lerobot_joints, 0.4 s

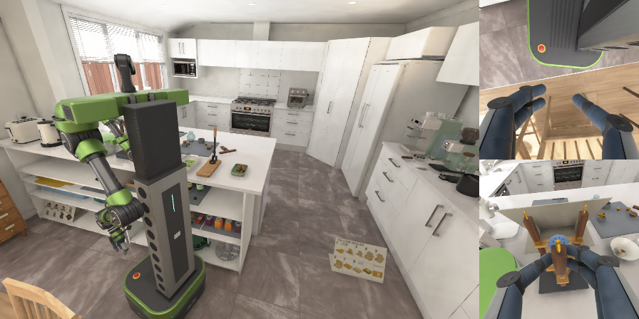R joints -14 38 109 -39 -92 137, 657 -263 1208, 19 -79 -58, -97 -24 2, 13, tips 0 -15 144, 12 16 146, -12 16 146. L joints -5 -51 116 3 -105 4, 37 219 681, 0 0 -100, -100 0 0, 40, tips 0 29 145, 12 -28 146, -12 -28 146. Torso joints 608. Base. Camera -915 584 1675, 44 -78 -44, -86 -51 4
{"right_j1.pos": -14.2, "right_j2.pos": 37.6, "right_j3.pos": 108.7, "right_j4.pos": -38.7, "right_j5.pos": -91.6, "right_j6.pos": 137.0, "right_grip.pos": 11, "right_thumb_x.pos": 0.0, "right_thumb_y.pos": -15.0, "right_thumb_z.pos": 144.3, "right_index_x.pos": 11.5, "right_index_y.pos": 15.6, "right_index_z.pos": 146.0, "right_middle_x.pos": -11.5, "right_middle_y.pos": 15.5, "right_middle_z.pos": 146.1, "left_j1.pos": -4.5, "left_j2.pos": -50.8, "left_j3.pos": 115.7, "left_j4.pos": 3.0, "left_j5.pos": -104.9, "left_j6.pos": 4.5, "left_grip.pos": 31, "left_thumb_x.pos": 0.0, "left_thumb_y.pos": 28.8, "left_thumb_z.pos": 145.0, "left_index_x.pos": 11.5, "left_index_y.pos": -27.9, "left_index_z.pos": 146.4, "left_middle_x.pos": -11.5, "left_middle_y.pos": -27.9, "left_middle_z.pos": 146.4, "t1.pos": 608.1, "forward.pos": 0.0, "left.pos": 0.0, "turn_left.pos": 0.0}

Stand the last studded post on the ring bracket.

{"right_j1.pos": -14.5, "right_j2.pos": 36.4, "right_j3.pos": 107.9, "right_j4.pos": -40.2, "right_j5.pos": -90.9, "right_j6.pos": 137.9, "right_grip.pos": 0, "right_thumb_x.pos": 0.0, "right_thumb_y.pos": 10.5, "right_thumb_z.pos": 131.4, "right_index_x.pos": 11.5, "right_index_y.pos": -10.1, "right_index_z.pos": 133.2, "right_middle_x.pos": -11.5, "right_middle_y.pos": -10.1, "right_middle_z.pos": 133.2, "left_j1.pos": -4.6, "left_j2.pos": -50.8, "left_j3.pos": 115.7, "left_j4.pos": 3.0, "left_j5.pos": -104.8, "left_j6.pos": 4.5, "left_grip.pos": 32, "left_thumb_x.pos": 0.0, "left_thumb_y.pos": 29.1, "left_thumb_z.pos": 145.1, "left_index_x.pos": 11.5, "left_index_y.pos": -27.3, "left_index_z.pos": 146.5, "left_middle_x.pos": -11.5, "left_middle_y.pos": -27.3, "left_middle_z.pos": 146.5, "t1.pos": 608.2, "forward.pos": 0.1, "left.pos": 0.0, "turn_left.pos": 0.0}
